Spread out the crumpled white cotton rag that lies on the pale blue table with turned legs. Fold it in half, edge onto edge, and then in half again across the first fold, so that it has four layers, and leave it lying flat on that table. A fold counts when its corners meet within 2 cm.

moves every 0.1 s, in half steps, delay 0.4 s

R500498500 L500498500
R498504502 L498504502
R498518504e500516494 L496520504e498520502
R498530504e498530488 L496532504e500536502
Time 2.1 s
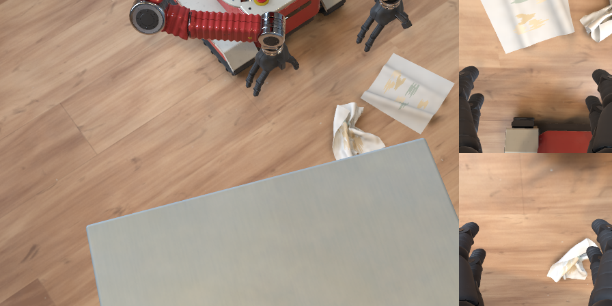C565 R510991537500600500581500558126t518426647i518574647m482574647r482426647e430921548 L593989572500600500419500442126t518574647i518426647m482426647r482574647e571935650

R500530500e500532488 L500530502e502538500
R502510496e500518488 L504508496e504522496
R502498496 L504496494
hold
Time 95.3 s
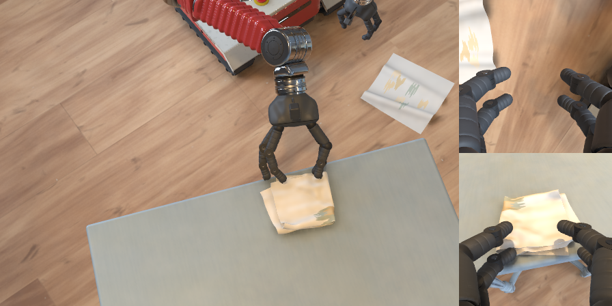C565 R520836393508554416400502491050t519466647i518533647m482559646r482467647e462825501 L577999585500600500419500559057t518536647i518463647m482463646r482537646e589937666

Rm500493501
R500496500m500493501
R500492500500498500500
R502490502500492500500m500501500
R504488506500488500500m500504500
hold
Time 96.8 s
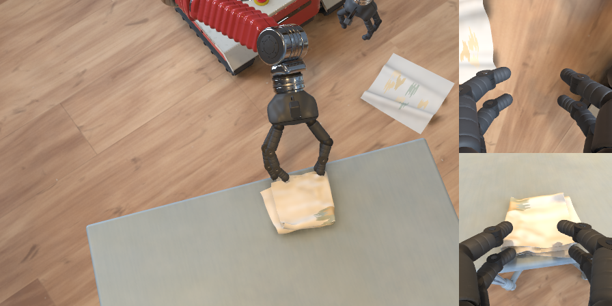C565 R521834393513555417401501486050t519466647i518533647m482543647r482467647e461825501 L577999585500600500419500559057t518536647i518463647m482463646r482537646e589937666

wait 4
R498502502
R498506502
R498508500
R498506500
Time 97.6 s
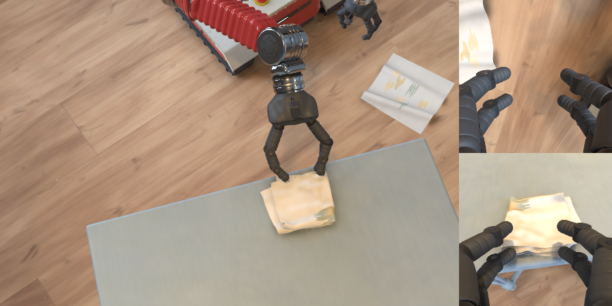C565 R521835393513555417401501486050t519466647i518533647m482537647r482467647e461825501 L577999585500600500419500559057t518536647i518463647m482463646r482537646e589937666

R498504502m500499500
hold
Rm500499500
hold
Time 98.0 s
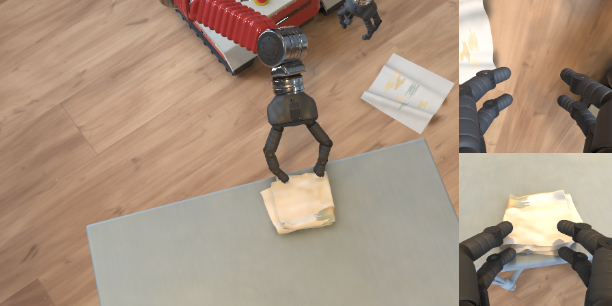C565 R521836393513554417401501486050t519466647i518533647m482537647r482467647e460826501 L577999585500600500419500559057t518536647i518463647m482463646r482537646e589937666

Rm500508500
Rm500514500
Rm500515500
Rm500515500
Rm500515499
Rm500514499
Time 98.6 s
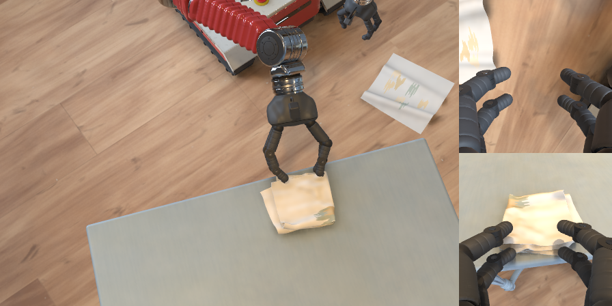C565 R521836393513554417401501485050t519466647i518533647m482538646r482467647e460826501 L577999585500600500419500559057t518536647i518463647m482463646r482537646e588937666

Rm500510500
Rm500503501
Rm500494502
Rm500488501
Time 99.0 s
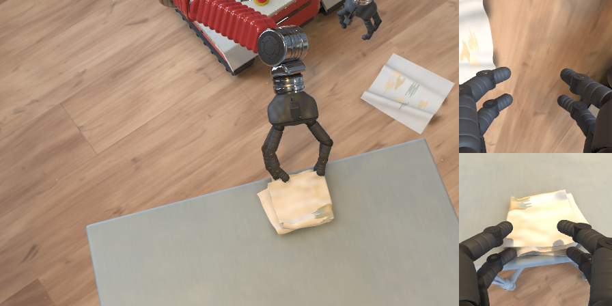C565 R521836393513554417401501486050t519466647i518533647m482552646r482467647e460826501 L577999585500600500419500559057t518536647i518463647m482463646r482537646e589937666

hold
R500504498
hold
hold
R500502500502500492500
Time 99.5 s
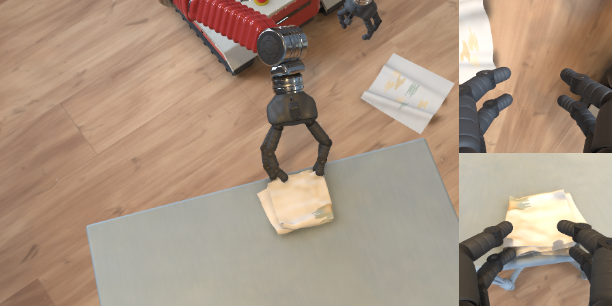C565 R521836393512554417401501486050t519466647i518533647m482549647r482467647e460826501 L577999585500600500419500559057t518536647i518463647m482463646r482537646e589937666

R500500500502500486500
R498498500502500486500
R500498500504500486500
hold
hold
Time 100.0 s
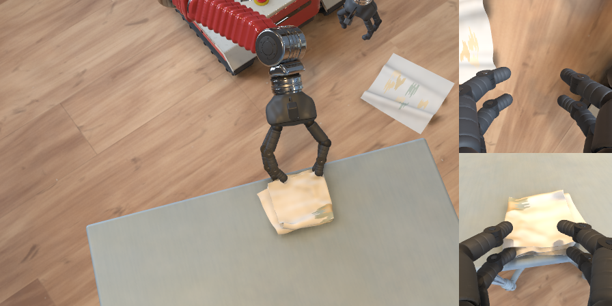C565 R520835393515554417401506486050t519466647i518533647m482547647r482467647e459826501 L577999585500600500419500559057t518536647i518463647m482463646r482537646e589937666

hold
Rr500509500
hold
hold
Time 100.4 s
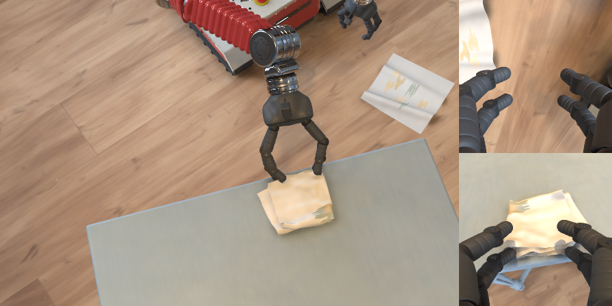C565 R520835393517554418401510486050t519466647i518533647m482546647r482467647e458826501 L577999585500600500419500559057t518536647i518463647m482463646r482537646e589937666

hold
hold
hold
hold
hold
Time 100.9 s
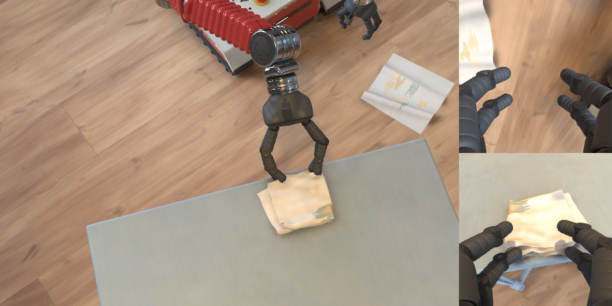C565 R520835393517554418401510486050t519466647i518533647m482546647r482476647e458826501 L577999585500600500419500559057t518536647i518463647m482463646r482537646e589937666

hold
R502506500500500502500
R504508500498500508500
R506508500498498510500
R506508500500498510500
R502506500
hold
R500504496500498498500
